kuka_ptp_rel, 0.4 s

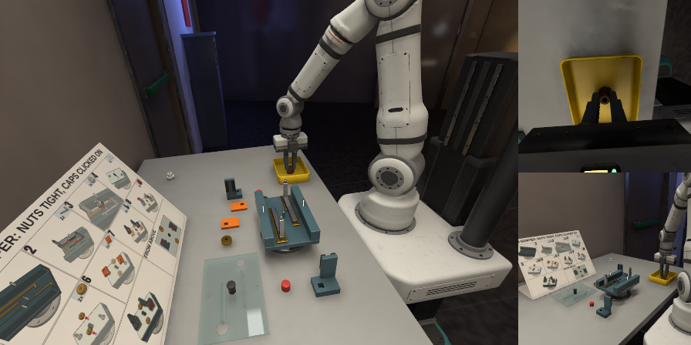R joints 49 6 136 0 38 -139, 283 -254 31, 0 0 -100, -100 0 0, 16. Torso joints 380. Base. Camera 481 508 474, -9 -86 -51, -99 14 -6

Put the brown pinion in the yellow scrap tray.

PTP_REL {A1 -0.04, A2 -0.05, A3 0.08, A4 -0.06, A5 -0.02, A6 0.59}
GRIP(30.7)
